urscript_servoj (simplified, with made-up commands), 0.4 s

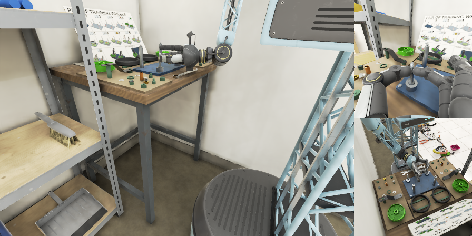R joints 55 67 17 135 113 78 -115, 600 -93 876, 90 43 -7, 43 -90 0, 1, tips 0 -15 158, 30 100 174, 0 10 160, -30 106 172. Torso joints 530. Base. Camera 146 586 1012, 40 -78 -49, -88 -48 3
servoj([0.9646, 1.1748, 0.2981, 2.3476, 1.9642, 1.3656, -2.0086])
rq_move(253)
set_thumb([0.000, -0.015, 0.158])
set_index([0.030, 0.100, 0.174])
set_middle([0.000, 0.010, 0.160])
set_ring([-0.030, 0.106, 0.172])
set_torso([0.530])
set_base([0.000, 0.000, 0.0000])

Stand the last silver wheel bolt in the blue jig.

servoj([0.9642, 1.1792, 0.2968, 2.3442, 1.9631, 1.3660, -2.0091])
rq_move(254)
set_thumb([0.000, -0.013, 0.157])
set_middle([0.000, 0.005, 0.158])
set_ring([-0.030, 0.111, 0.168])
